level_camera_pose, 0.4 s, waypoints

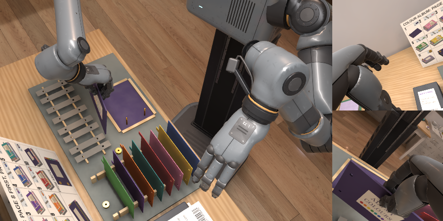R -146 909 675, 0 100 0, 88 0 48, 0, tips 17 39 123, 24 54 125, 6 53 124, -13 51 121. L 149 676 337, 0 100 0, 63 0 78, 96, tips 17 13 122, 29 -106 123, 6 -107 125, -18 -107 121. Camera 1091, 5 83 56, 100 -6 0
R463727419500600500588500548000t500500500i500500500m500500500r500500500 L537669334500600500563500578096t500500500i500500500m500500500r500500500

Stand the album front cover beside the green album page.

R462727418500600500597500523000t505531484i498479490m500491496r500496498
